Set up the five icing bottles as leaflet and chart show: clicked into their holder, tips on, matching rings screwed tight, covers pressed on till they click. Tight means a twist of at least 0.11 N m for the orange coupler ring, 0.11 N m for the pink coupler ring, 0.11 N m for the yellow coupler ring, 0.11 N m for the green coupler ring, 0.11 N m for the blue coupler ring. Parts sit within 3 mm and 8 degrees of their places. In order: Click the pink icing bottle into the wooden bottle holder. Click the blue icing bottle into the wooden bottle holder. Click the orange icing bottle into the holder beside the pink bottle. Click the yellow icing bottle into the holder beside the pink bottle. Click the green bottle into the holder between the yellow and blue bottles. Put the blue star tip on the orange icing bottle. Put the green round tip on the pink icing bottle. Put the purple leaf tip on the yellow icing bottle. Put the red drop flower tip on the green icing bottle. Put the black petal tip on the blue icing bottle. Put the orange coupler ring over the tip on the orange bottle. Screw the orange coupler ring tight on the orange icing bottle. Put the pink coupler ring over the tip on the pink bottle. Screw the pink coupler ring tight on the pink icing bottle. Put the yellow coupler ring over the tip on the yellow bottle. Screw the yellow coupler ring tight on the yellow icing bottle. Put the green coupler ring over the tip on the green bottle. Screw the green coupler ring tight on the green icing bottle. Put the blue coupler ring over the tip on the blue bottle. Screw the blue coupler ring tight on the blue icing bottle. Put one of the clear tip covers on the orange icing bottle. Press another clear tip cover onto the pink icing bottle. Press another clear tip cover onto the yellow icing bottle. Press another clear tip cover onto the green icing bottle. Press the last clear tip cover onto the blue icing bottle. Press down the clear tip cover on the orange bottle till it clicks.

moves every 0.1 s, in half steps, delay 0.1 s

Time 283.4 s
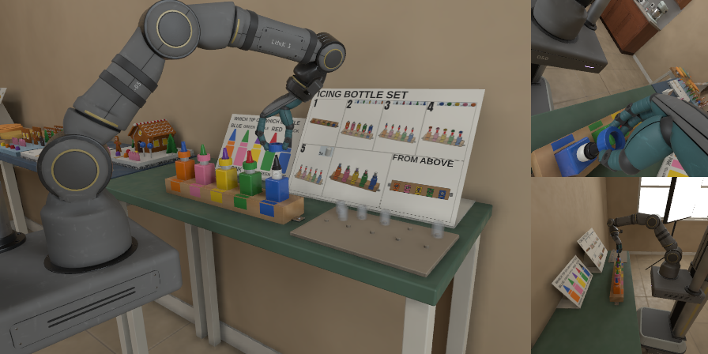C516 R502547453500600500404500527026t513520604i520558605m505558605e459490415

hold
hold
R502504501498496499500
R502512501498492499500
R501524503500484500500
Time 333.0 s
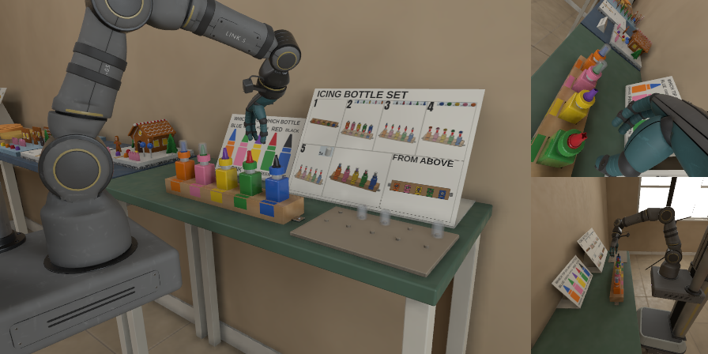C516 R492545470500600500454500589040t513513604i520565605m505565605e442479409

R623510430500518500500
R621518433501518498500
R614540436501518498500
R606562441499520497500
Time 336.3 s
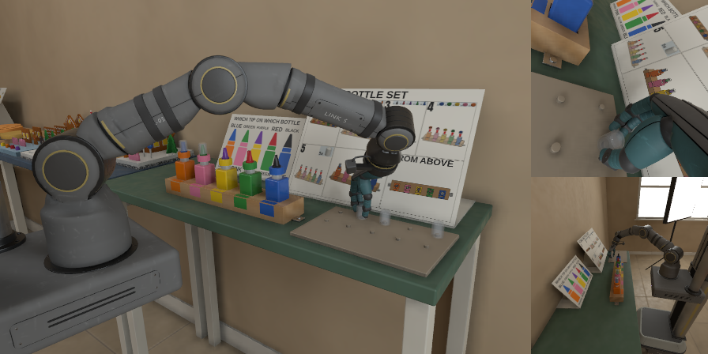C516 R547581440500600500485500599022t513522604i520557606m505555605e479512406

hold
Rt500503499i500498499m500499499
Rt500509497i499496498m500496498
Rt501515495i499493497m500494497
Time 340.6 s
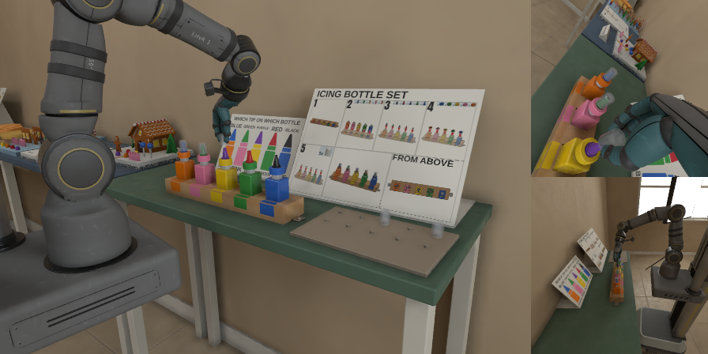C516 R471547478500600500453500588014t513526604i520553605m505551605e431476406

R503528499498500499500
R503528499
R502526501
R500520500
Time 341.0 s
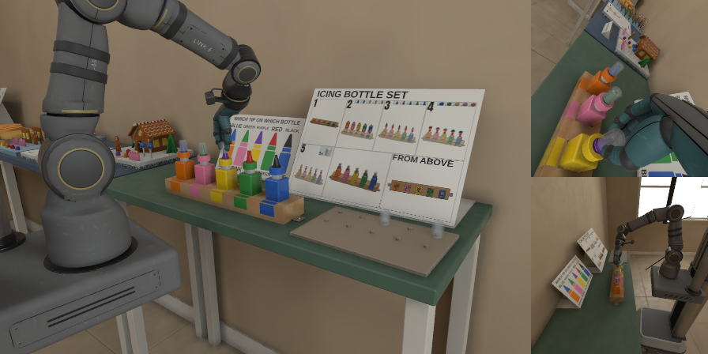C516 R471552478500600500453500588014t513526604i520553605m505551605e432476407

R500514500
R501510498
R501510498
hold
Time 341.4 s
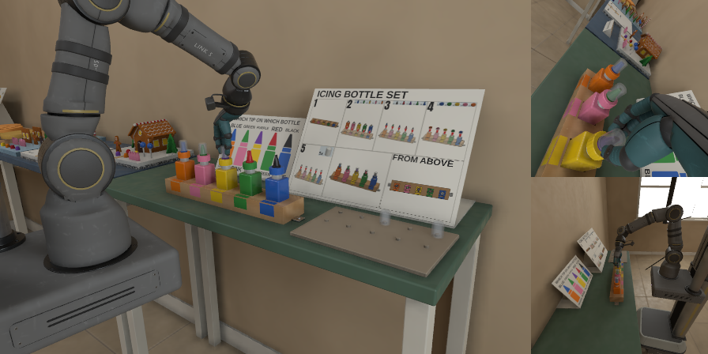C516 R471554478500600500453500588014t513526604i519553605m505551605e433476408

hold
Rm500496499
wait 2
R502508501t500507498i500496499m500498499
Rt500499500i500499500m500499500
Ri500501500m500501500
R501506498t500499500i500502500m500502500
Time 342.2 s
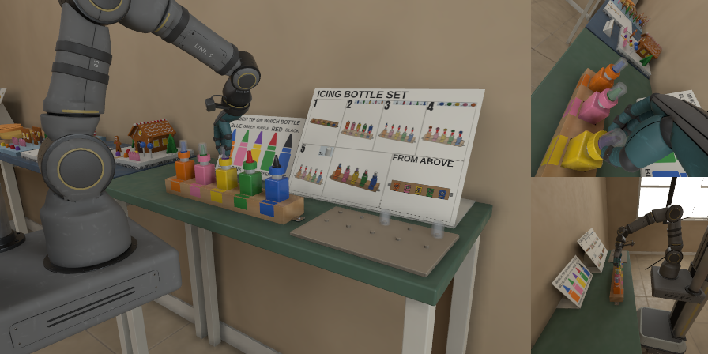C516 R471554479500600500453500588016t513524604i520553605m505551605e433476408

R501500498t500499500i500503500m500503500
R501492498t500498500i500503500m500503500
R507470497500502500500t500491500i500509500m500510500
R515448491500504500500t500491500i500509500m500511500
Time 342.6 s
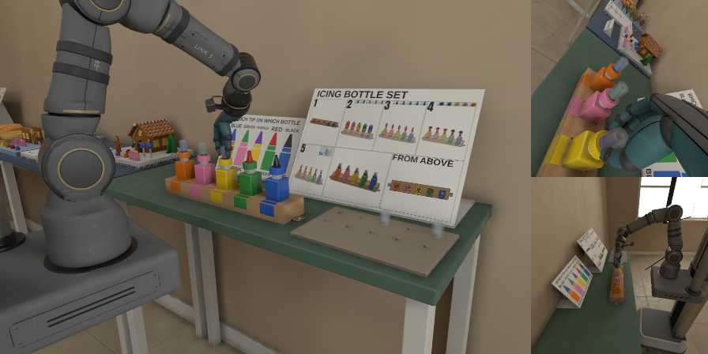C516 R471554478500600500453500588021t513522604i520556605m505554605e433476408

R548448474500508500500t500492500
R583462454499512502500
R612484440499514502500
R623496433499516502500i500501500
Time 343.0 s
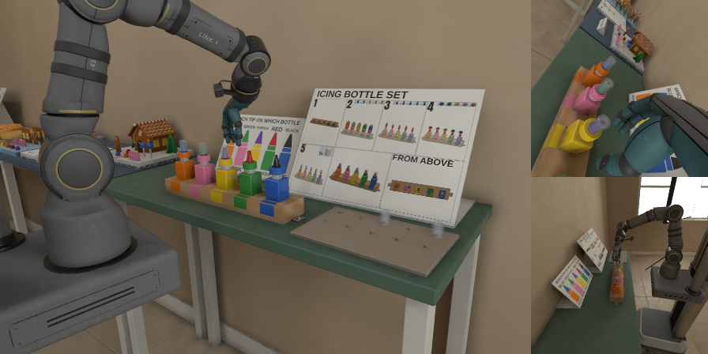C516 R477547475500600500457500590038t513514604i520565605m505564605e433476407

R624502431500516500500
R626504430500516500500
R626506430500516500500m501501500
R626510430500518500500
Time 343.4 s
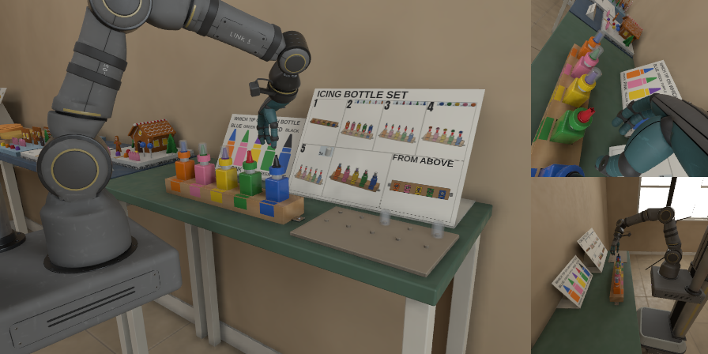C516 R501547462499600500466500594040t513513604i520565605m505565605e443479408

R622524432501518498500
R615540435501516498500
R611556437501516498500
R609566440498516499500
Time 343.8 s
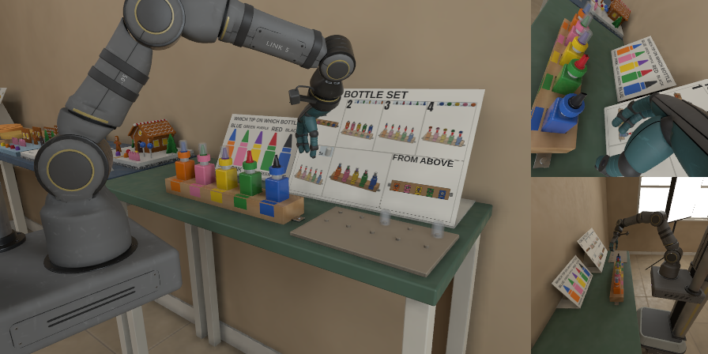C516 R522551450499600500476500597040t513513604i520565605m506565605e456486408

R609572440498516499500
R607574439498518499500
R606574441501518498500
R602570443501516498500
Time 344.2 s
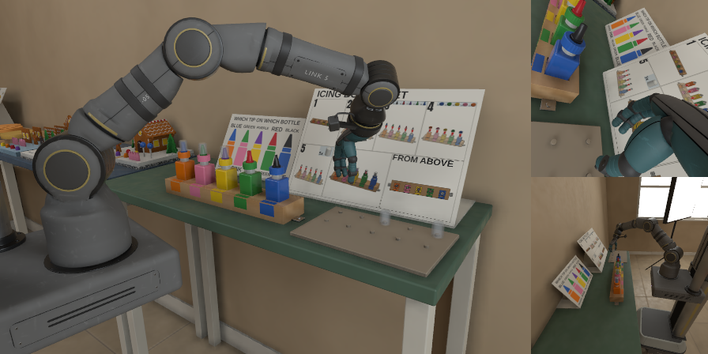C516 R540563440499600499485500599040t513513604i520565605m506566605e470498407

R590562451501514498500
R571548461
R544530476499506497500
hold
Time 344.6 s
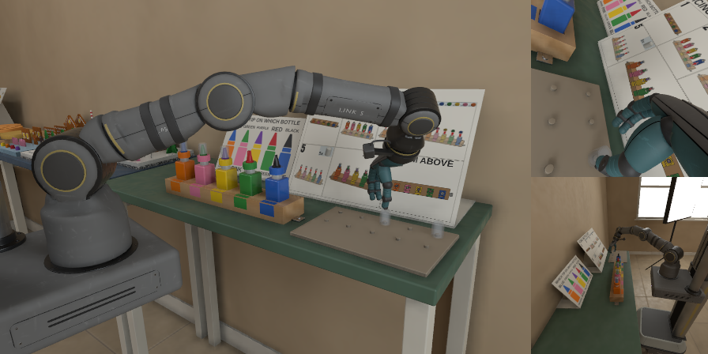C516 R555573431499600500493500600040t513513604i520565605m506566605e482518403

hold
hold
hold
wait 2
R499498502
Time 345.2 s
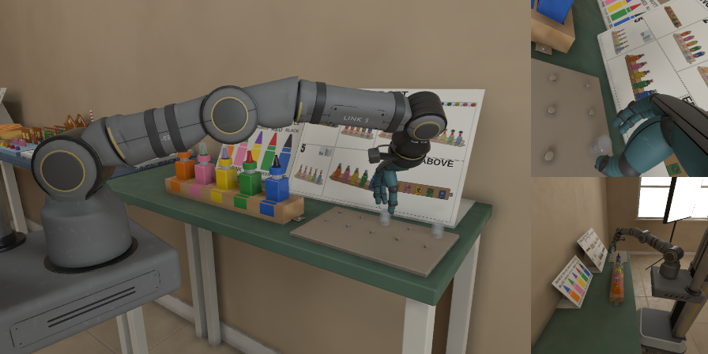C516 R557574431500600500494500600040t513513604i520565605m506566605e483523402

hold
hold
hold
R501514503
R499526504t500503500i500498500m500498500
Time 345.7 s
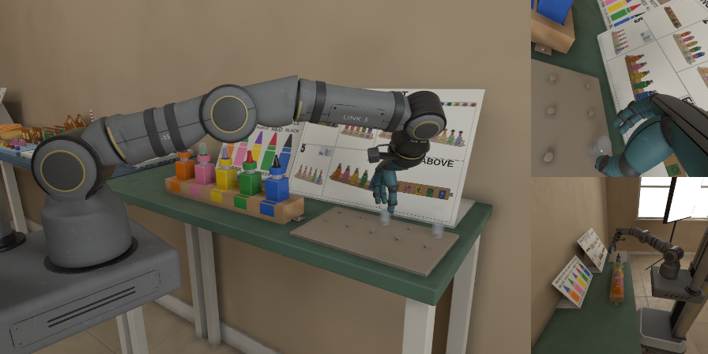C516 R556574431500600500494500600040t513513604i520565605m506566605e483523402

R499538504t500505500i500495500m500496500
R501536503t500507500i500493500m500493500
R502526501t500511500i500489500m500489500
Rt500503500i500497500m500497500
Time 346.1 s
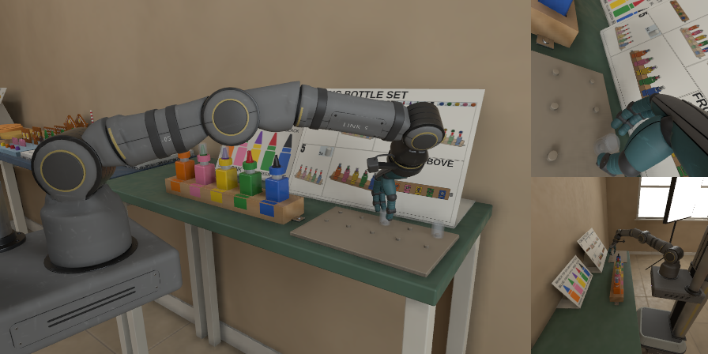C516 R556580431500600500494500600032t513517604i520561605m506562605e484524402

Rt500504500i500498500m500499500
Rt500500501i500498500m500499500
Rt500503500i500496500m500496500
Rt500504500i500496500
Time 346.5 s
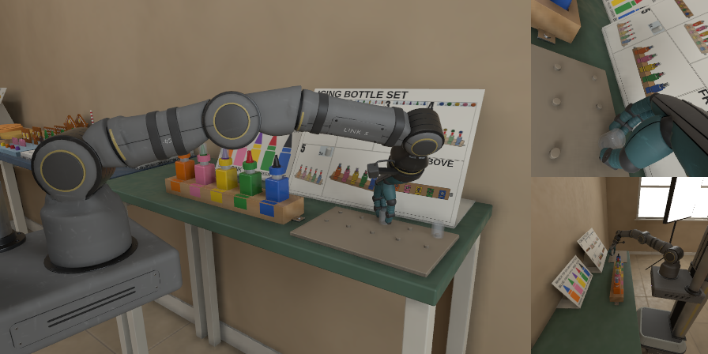C516 R557581431500600500494500600022t513523604i520556605m506557605e484525402

Rt500503499i500499500
R497494501502500501500t500506498i500498499
R493476503t501510497i499496499m499498499
R484454506502498501500t501512497i499494498m499496498
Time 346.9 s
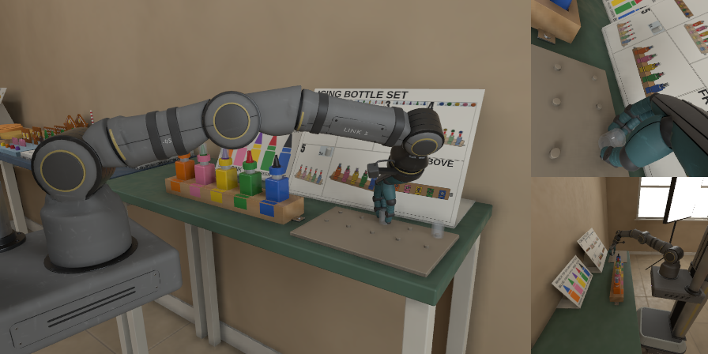C516 R557581432500600500494500600017t513524604i520554605m506554605e484525402

R460434521500496500500
R432426534500494500500i499493498
R409422543500492500500
R400424547500490500500t501512497i499492498m500495499e420382524
